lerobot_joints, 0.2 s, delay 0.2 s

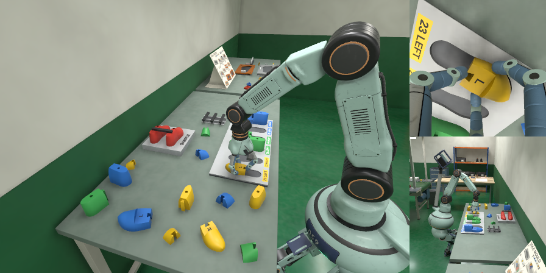R joints 50 9 121 10 48 -22, 222 -286 31, -9 5 -100, 82 -57 -10, 45, tips 0 -25 144, 30 14 146, -30 14 146. Torso joints 120. Base. Camera 560 293 598, -25 -81 -54, -95 31 -1
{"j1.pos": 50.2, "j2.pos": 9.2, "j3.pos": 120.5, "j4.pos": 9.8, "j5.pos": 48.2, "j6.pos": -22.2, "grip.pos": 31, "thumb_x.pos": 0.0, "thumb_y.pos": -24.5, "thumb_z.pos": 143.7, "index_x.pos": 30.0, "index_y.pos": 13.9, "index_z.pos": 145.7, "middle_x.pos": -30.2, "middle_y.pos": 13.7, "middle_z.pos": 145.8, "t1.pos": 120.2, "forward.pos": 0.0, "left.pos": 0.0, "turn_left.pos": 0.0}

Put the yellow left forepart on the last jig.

{"j1.pos": 50.2, "j2.pos": 9.3, "j3.pos": 120.6, "j4.pos": 9.9, "j5.pos": 48.1, "j6.pos": -22.2, "grip.pos": 42, "thumb_x.pos": 0.0, "thumb_y.pos": -36.8, "thumb_z.pos": 145.1, "index_x.pos": 37.4, "index_y.pos": 19.4, "index_z.pos": 145.7, "middle_x.pos": -37.9, "middle_y.pos": 19.2, "middle_z.pos": 146.0, "t1.pos": 120.2, "forward.pos": 0.0, "left.pos": -0.2, "turn_left.pos": 0.0}
